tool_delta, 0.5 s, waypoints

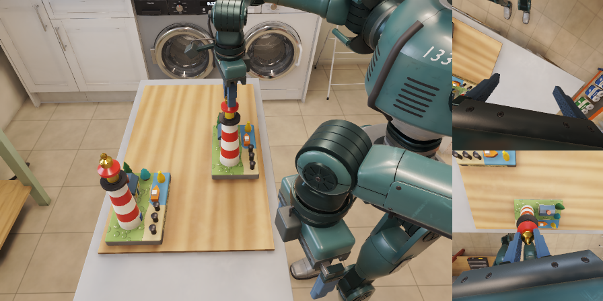R 5 478 644, 0 100 1, -26 -1 97, 25. L 107 446 218, 0 100 0, 27 0 -96, 110. Base. Camera 1595, -1 72 69, 100 1 0

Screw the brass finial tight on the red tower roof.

R500500499500500625475 L500500500 B500500500
